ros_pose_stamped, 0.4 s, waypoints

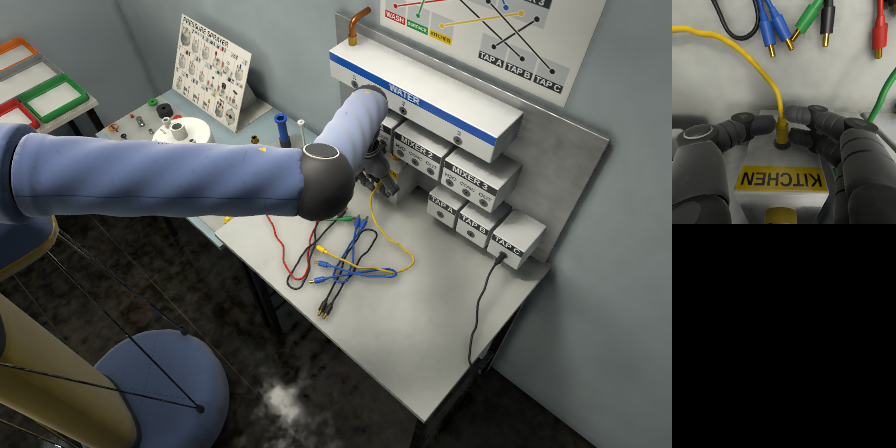R 906 -288 878, 19 1 -98, -6 100 0, 11, tips 0 -21 159, 15 9 160, -15 16 160. Base. Camera 254 -969 1961, 35 49 -80, 76 -64 -6
pose: {position: {x: 0.9055, y: -0.2877, z: 0.8782}, orientation: {x: -0.030, y: 0.995, z: 0.003, w: 0.096}}
gripper: {position: 0.0112}
thumb: {thumb_x: 0.0000, thumb_y: -0.0211, thumb_z: 0.1589}
index: {index_x: 0.0152, index_y: 0.0091, index_z: 0.1601}
middle: {middle_x: -0.0152, middle_y: 0.0162, middle_z: 0.1603}
base: {forward: 0.0000, left: 0.0000, turn_left: 0.000}

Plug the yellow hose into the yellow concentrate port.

pose: {position: {x: 0.9053, y: -0.2878, z: 0.8777}, orientation: {x: -0.030, y: 0.995, z: 0.003, w: 0.096}}
gripper: {position: 0.0000}
thumb: {thumb_x: 0.0000, thumb_y: -0.0144, thumb_z: 0.1566}
index: {index_x: 0.0152, index_y: 0.0077, index_z: 0.1591}
middle: {middle_x: -0.0152, middle_y: 0.0122, middle_z: 0.1583}
base: {forward: -0.0006, left: 0.0006, turn_left: 0.000}
